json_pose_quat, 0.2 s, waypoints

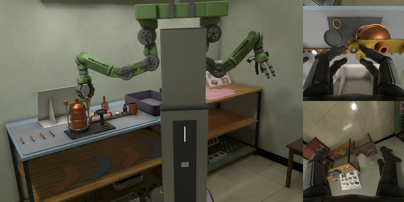R 105 -568 1134, 3 -34 -94, 100 8 0, 126, tips 18 -74 147, 18 74 147, -18 74 147, -18 -74 147. L 126 631 1023, 0 0 -100, -54 84 0, 35, tips 18 26 147, 18 -25 147, -18 -25 147, -18 25 147. Base. Camera -1645 190 1454, 96 0 -26, -1 -100 -4
{"right": {"position": [0.105, -0.568, 1.134], "rotation": [0.128, 0.667, 0.725, -0.116], "gripper": 0.126, "thumb": [0.018, -0.074, 0.147], "index": [0.018, 0.074, 0.147], "middle": [-0.018, 0.074, 0.147], "ring": [-0.018, -0.074, 0.147]}, "left": {"position": [0.126, 0.631, 1.023], "rotation": [0.001, 0.280, -0.960, -0.001], "gripper": 0.035, "thumb": [0.018, 0.026, 0.147], "index": [0.018, -0.025, 0.147], "middle": [-0.018, -0.025, 0.147], "ring": [-0.018, 0.025, 0.147]}, "base": [0.000, 0.000, 0.000]}

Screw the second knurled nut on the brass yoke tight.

{"right": {"rotation": [0.128, 0.667, 0.724, -0.116]}, "left": {"position": [0.120, 0.637, 1.019], "rotation": [0.002, 0.511, -0.859, -0.001]}}
